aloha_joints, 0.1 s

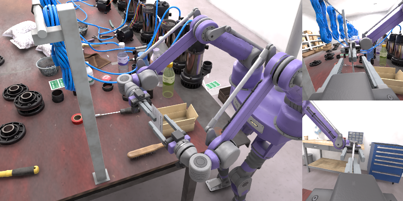R joints 1 51 121 89 101 -95, 570 49 247, -18 98 0, 98 18 -1, 2. L joints 14 42 131 91 94 -95, 566 76 250, 17 -99 0, -99 -17 0, 55. Torso joints 319. Camera 853 718 972, -28 -70 -66, -93 37 0
[0.237, 0.737, 2.285, 1.587, 1.638, -1.659, 0.69, 0.013, 0.898, 2.104, 1.553, 1.763, -1.657, 0.02, 0.319]

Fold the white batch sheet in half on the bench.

[0.240, 0.731, 2.291, 1.588, 1.632, -1.659, 0.19, 0.011, 0.892, 2.102, 1.548, 1.760, -1.665, 0.06, 0.319]
